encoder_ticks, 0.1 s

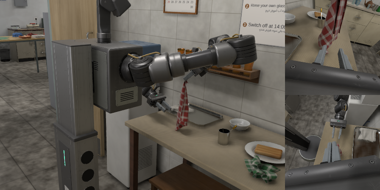R joints 112 47 -105 112 -41 38 62, 469 -135 325, -16 70 -70, 93 34 12, 1. L joints 57 36 -85 104 -22 12 53, 461 -8 113, -1 -94 -34, -100 1 0, 34. Torso joints 703. Base. Camera -636 -1086 689, 61 73 -31, 77 -64 2
3318,2580,854,3323,1579,2475,2749,1,2696,2460,1082,3230,1800,2181,2655,34,703,0,0,2048

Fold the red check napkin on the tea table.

3318,2580,854,3323,1579,2475,2750,0,2696,2460,1082,3230,1800,2181,2655,34,703,0,0,2048
